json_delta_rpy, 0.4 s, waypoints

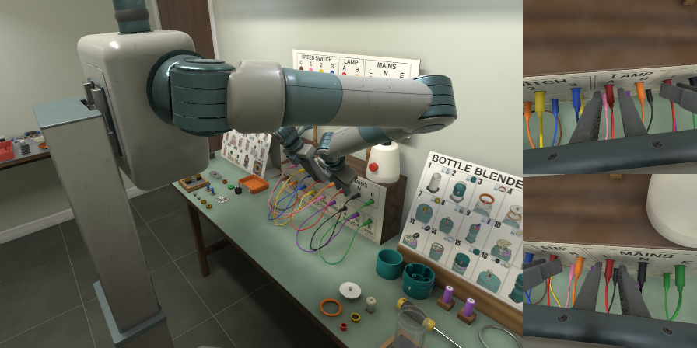R 634 -49 988, 50 23 -84, 0 -97 -26, 27. L 633 68 988, 50 -18 -85, 0 -98 21, 27. Camera -158 -741 1592, 49 74 -45, 81 -58 -7

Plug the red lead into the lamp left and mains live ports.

{"right": {"position": {"x": -36.4, "y": -31.9, "z": 40.1}}, "left": {"position": {"x": -36.3, "y": 31.1, "z": 41.2}}}
